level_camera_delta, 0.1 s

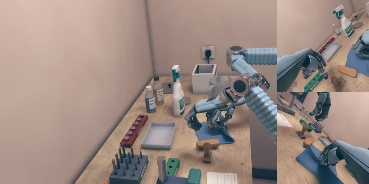R 291 669 1114, -7 100 -1, -100 -7 -7, 0, tips 17 85 124, 24 99 127, 6 99 127, -11 95 122, -28 98 106. L 183 565 951, 5 100 -4, 84 -7 -54, 29, tips 16 -66 126, 25 -112 127, 6 -112 127, -11 -113 122, -28 -116 106. Camera 714, -5 38 92, 99 13 0

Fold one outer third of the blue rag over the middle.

R493515500500500501500t501511495i498489497m500495498r500500500l500500500 L500500500500500500499t500501500i500500500m500500500r500500500l500500500
